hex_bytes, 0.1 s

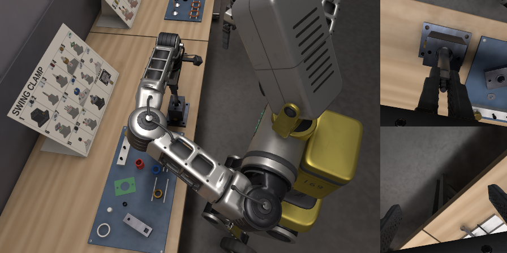R 150 664 765, 0 100 0, -65 0 -76, 110. L -73 733 580, 1 100 1, -14 1 -99, 11. Base. Camera 898, -2 87 50, 100 2 0

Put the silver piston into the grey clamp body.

8008008008008008000007FE80186A800800800FFF800800800
